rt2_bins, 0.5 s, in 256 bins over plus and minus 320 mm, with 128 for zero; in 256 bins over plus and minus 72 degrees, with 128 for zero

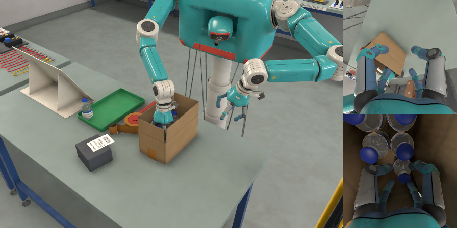R 524 -1 119, 13 7 -99, 73 67 15, 48, tips 0 -29 123, 32 0 123, 0 32 124, -27 0 123. L 423 230 281, -1 -35 -94, 2 94 -35, 66, tips 0 40 123, 39 0 123, 0 -39 123, -39 0 123. Base. Camera 1299 558 969, -66 -44 -61, -56 83 1

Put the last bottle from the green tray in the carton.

0 125 124 175 128 128 128 120 128 127 128 128 128 128 128 127 128 127 128 128 128 128 128 128 128 128 121 128 128 128 128 128 128 128 128 128 128 128 128 128 128 128
